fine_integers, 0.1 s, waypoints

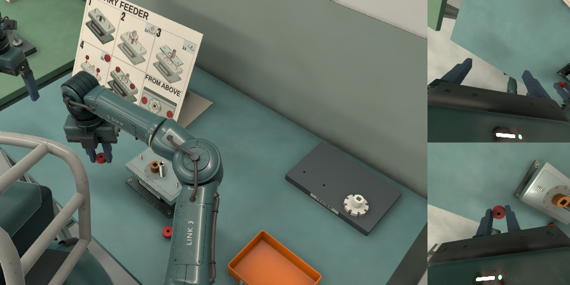R 413 132 96, 0 -1 -100, 31 -95 0, 27. L 472 396 179, 0 0 -100, 0 -100 0, 110. Base. Camera -116 -350 874, 63 23 -74, 35 -94 0
41262,13234,9598,30973,4957,-29,2692,47230,39580,17883,-31411,-6,-7,11000,0,0,0

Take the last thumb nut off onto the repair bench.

40790,13909,3876,31354,2209,-71,2093,47222,39529,17896,-31414,-5,-4,11000,-55,4,-3
